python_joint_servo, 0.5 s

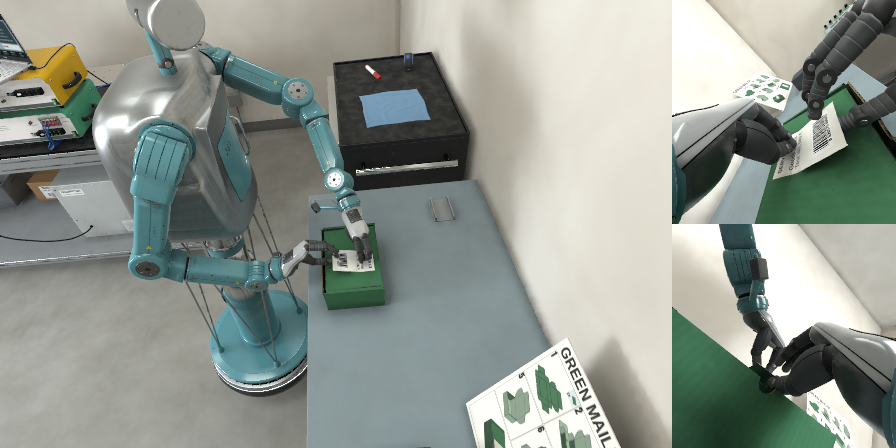R joints -28 3 -4 96 9 45 -8, 361 -226 106, 95 -3 -31, 31 -1 95, 19, tips 15 27 126, 21 61 125, 4 62 125. L joints 74 -12 -121 56 -32 -2 122, 441 -229 89, 12 -36 -92, -30 88 -38, 0, tips 14 -48 122, 22 -49 125, 4 -48 123. Torso joints 435. Base. Camera 407 -996 988, -2 71 -70, 99 -6 -9
right.servo_j([-0.495, 0.051, -0.066, 1.670, 0.154, 0.782, -0.136])
right.gripper.move(0.019)
right.move_thumb(0.015, 0.027, 0.126)
right.move_index(0.021, 0.061, 0.125)
right.move_middle(0.004, 0.062, 0.125)
left.servo_j([1.290, -0.205, -2.105, 0.983, -0.566, -0.042, 2.126])
left.gripper.move(0.000)
left.move_thumb(0.014, -0.048, 0.122)
left.move_index(0.022, -0.049, 0.125)
left.move_middle(0.004, -0.048, 0.123)
torso.move(0.435)
base.move(0.000, 0.000, 0.000)

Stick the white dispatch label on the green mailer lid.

right.servo_j([-0.522, 0.100, -0.114, 1.689, 0.244, 0.804, -0.206])
right.gripper.move(0.014)
right.move_thumb(0.015, 0.033, 0.124)
right.move_middle(0.004, 0.061, 0.125)
left.servo_j([1.268, -0.209, -2.097, 0.957, -0.577, -0.028, 2.118])
left.move_thumb(0.020, -0.074, 0.106)
left.move_index(0.018, -0.027, 0.112)
left.move_middle(0.005, -0.039, 0.118)
